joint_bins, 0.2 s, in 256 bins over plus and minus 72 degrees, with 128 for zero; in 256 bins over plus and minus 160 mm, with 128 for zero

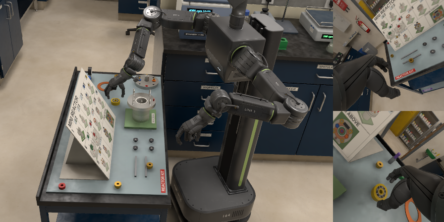R joints 91 31 -117 96 45 -57 91, 581 -116 55, 0 0 -100, 100 -7 0, 57, tips 12 4 104, 20 74 106, 6 74 105, -8 34 56, -18 33 50. L joints 126 106 -117 119 76 -66 16, 412 455 206, 0 0 -100, -100 0 0, 55, tips 13 -5 105, 20 -72 105, 5 -73 105, -8 -34 55, -18 -33 50. Torso joints 714. Base. Camera 903 1522 1146, -28 -77 -57, -95 29 8

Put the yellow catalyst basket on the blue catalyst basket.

125 127 128 126 126 129 129 181 128 128 128 128 128 128 128 128 128 128 128 128 128 128 128 128 128 128 128 128 128 128 174 128 128 128 128 128 128 128 128 128 128 128 128 128 128 128 128 128 128 128
